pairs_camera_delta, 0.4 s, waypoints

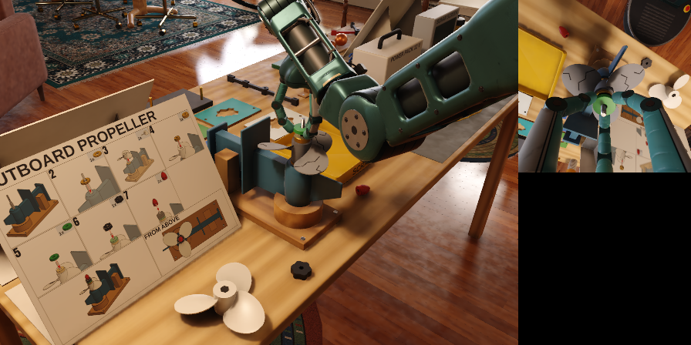R 85 -88 938, 0 83 55, -68 40 -61, 29, tips 0 -23 153, 19 11 152, -21 12 153. Base. Camera 674, 0 -83 -55

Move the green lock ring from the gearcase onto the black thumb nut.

position x=+0 y=-30 z=-28 rotation rx=-0.4 ry=-0.3 rz=+0.1 grip=-14 thumb thumb_x=+0 thumb_y=+8 thumb_z=-3 index index_x=-6 index_y=-4 index_z=-3 middle middle_x=+11 middle_y=-7 middle_z=-5 | base forward=+0 left=+0 turn_left=+0.0
